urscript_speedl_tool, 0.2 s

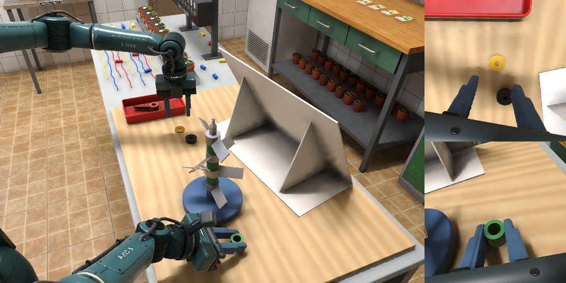R 55 624 424, 79 50 35, 40 0 -92, 25. L -100 566 832, 1 100 1, 99 -1 12, 48. Camera 656, 0 63 77, 100 0 0

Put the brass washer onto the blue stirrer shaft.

speedl(in_tool([0.000, 0.000, 0.000, 0.00, 0.00, 0.00]), a=5) # right
rq_move(254) # right
speedl(in_tool([0.040, -0.003, 0.135, 0.02, -0.01, -0.10]), a=5) # left
rq_move(144) # left
